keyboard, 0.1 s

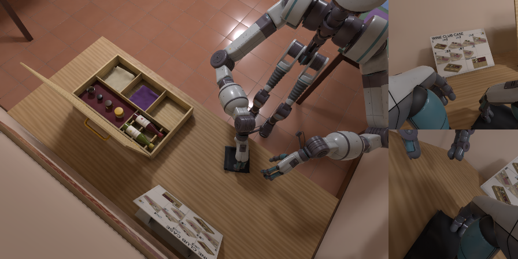R 358 1355 418, -1 100 0, -7 0 -100, 58, tips 22 19 153, 30 97 154, 5 97 155. L 482 1232 345, -44 89 13, 59 17 79, 69, tips 22 -13 153, 30 -103 155, 6 -103 155. Base. Camera 2197, 7 91 40, 100 -8 0

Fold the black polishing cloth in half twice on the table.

R> d2 w1 q3
